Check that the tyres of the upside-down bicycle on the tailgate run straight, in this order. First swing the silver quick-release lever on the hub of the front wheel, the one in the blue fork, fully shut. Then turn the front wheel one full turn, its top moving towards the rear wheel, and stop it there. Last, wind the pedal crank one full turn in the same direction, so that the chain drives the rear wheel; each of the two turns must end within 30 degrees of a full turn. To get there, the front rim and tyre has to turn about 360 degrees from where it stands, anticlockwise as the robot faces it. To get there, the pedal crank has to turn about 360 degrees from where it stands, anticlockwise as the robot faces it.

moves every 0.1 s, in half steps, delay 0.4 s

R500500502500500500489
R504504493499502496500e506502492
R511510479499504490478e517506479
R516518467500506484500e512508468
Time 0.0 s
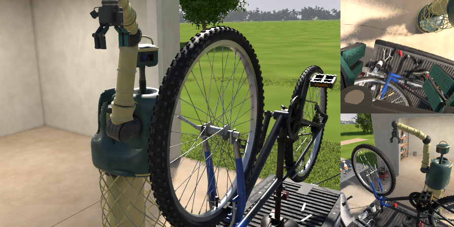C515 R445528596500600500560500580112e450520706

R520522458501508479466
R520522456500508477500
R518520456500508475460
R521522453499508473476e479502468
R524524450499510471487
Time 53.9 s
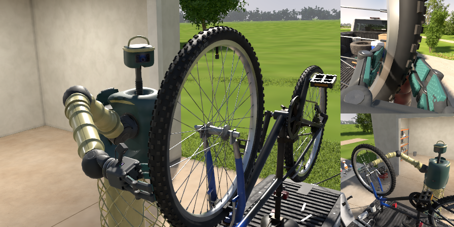C515 R490607465581501441442525422061e408578616

R502460501489500507500
R502448501486500510500
R504436501484500510500
R507430502480500511500
R508424506479500514500
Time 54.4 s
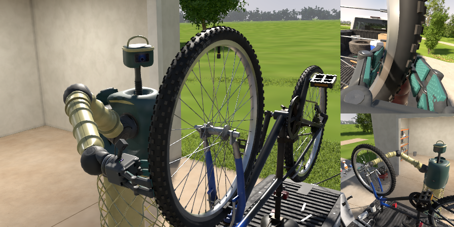C515 R490603464581501441442519421061e410575618

R511420510479500514500
R514418513477500514500
R517416518477500514500e544536470
R520416522477500514500
R525416525477500514500
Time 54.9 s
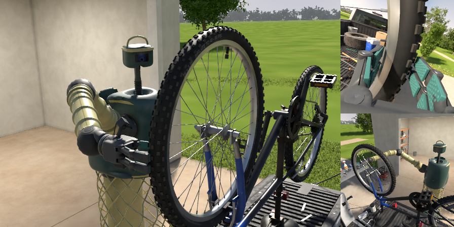C515 R489586463581501441441495420061e414570621

R526420528479500514500
R527424532479500514500
R529430534481498513500
R530432536481498513500
R531434540481498513500
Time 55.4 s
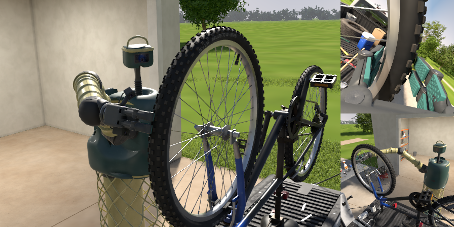C515 R491564467580501440444465425061e421563626

R534436543481498513500
R537442546481498513500
R537446546481498513500
R539450548481498513500e515504494
R540452550483498513500
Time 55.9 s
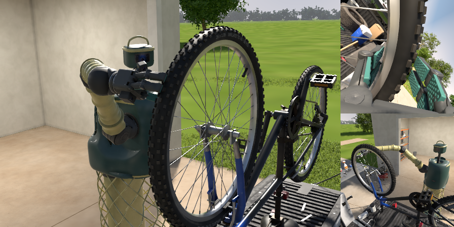C515 R498544476580501440454438437061e425555633

R540456550483500513500
R540460550483500513500
R540466550482498511500
R540470550481498513500
R539476548483498513500
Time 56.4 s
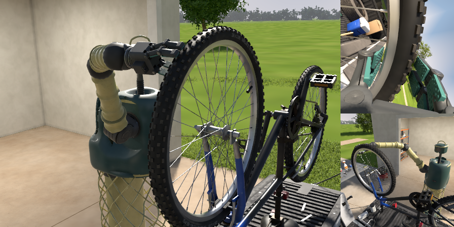C515 R508528489580501440468416456061e428547641

R537480548482498511500e503478534
R542482553481498513500
R549482562479498516500
R558484572478498518500
R558488574478498518500
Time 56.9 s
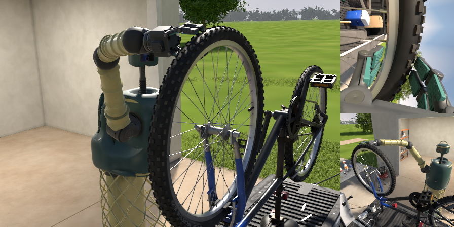C515 R520519506580501440484404478061e428541649

R558494572478498518500
R554496567479496516500
R552502567479496516500
R553506569479496516500
R550508566481496515500e487492514
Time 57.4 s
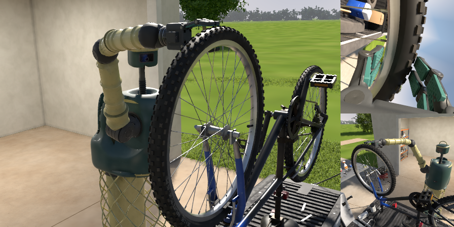C515 R532516521579500439501400501060e427535659

R543508555485496512500e512484530
R538510550486496512500e543472555
R543516557483496515500e563466570
R549522564480496518500e574466580
R550528568478496518500e580468585
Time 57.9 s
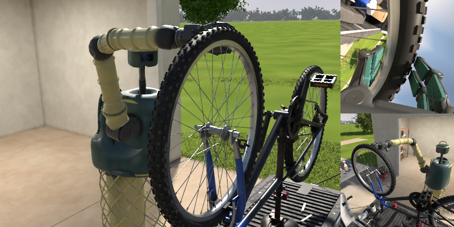C515 R544519538579500439518404523060e421532665

R551534570476496519500e580472587
R551542570476498521500
R548546566476498521500
R545548563476498521500
R544550561476498521500
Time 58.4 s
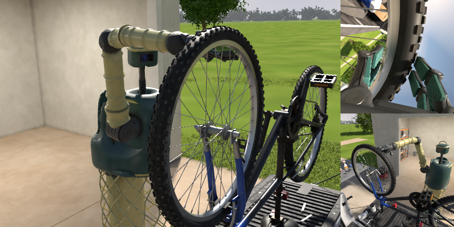C515 R553525550580500440530414541060e433525680

R540552558478498520500
R537554555476498521500
R532558552476498519500
R529562548476498519500
R526562545476500519500e553518536
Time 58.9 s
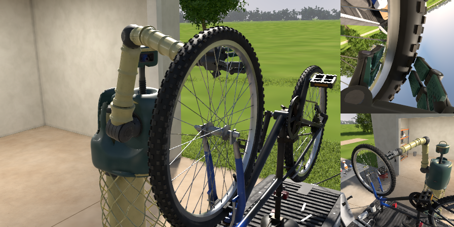C515 R564539564580499440545434560060e457522702

R523560540478500518500e520508515
R519552534483498515500e507502502
R516544529485498512500e504502499
R515538525488498511500e496500493
R512530522490498509500e487496489
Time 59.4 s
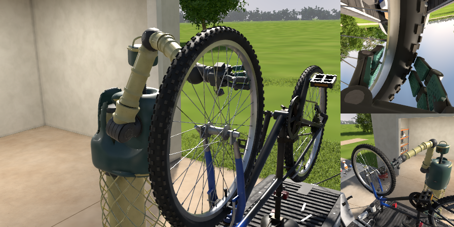C515 R571557574580499440555459573060e478527716

R509518518495498505500
R506508517499498502500
R506502515
hold
R505496513502498500500
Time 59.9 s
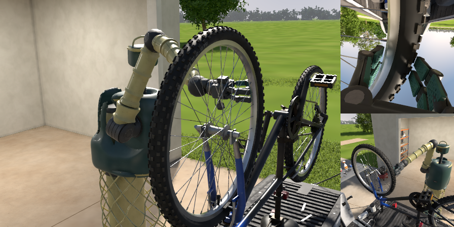C515 R574570578580500440558477578060e480528716

hold
R505498513502498500514
hold
R502496508502500500506
R498498499
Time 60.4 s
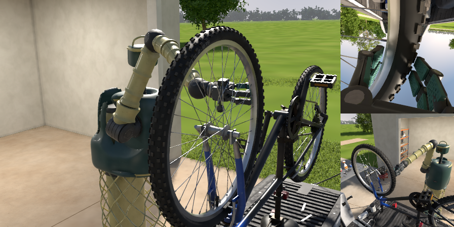C515 R574572578580500440559479578060e481529715

R500500500500498500500
R500500500500498500500
R500500500500500500516
hold
hold
